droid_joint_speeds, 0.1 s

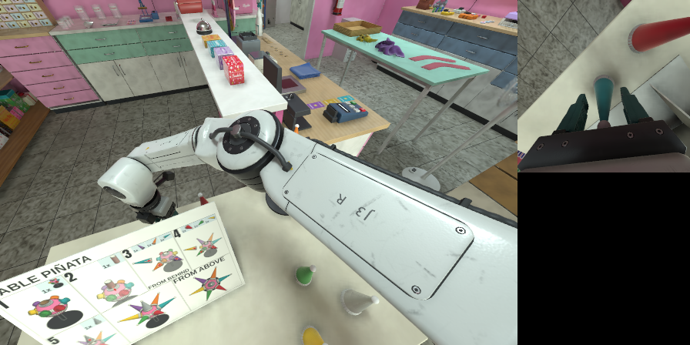R joints -12 83 -120 45 -74 64 86, 828 372 860, 0 0 -100, -50 -86 0, 60. Torso joints 485. Base. Head -20 52. Camera 513 170 1399, 58 -21 -79, -34 -94 0

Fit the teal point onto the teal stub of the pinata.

[-0.01, -0.05, -0.01, -0.04, -0.01, -0.04, -0.01, 0.37, 0.000, 0.000, 0.000, 0.00, 0.00, 0.00]
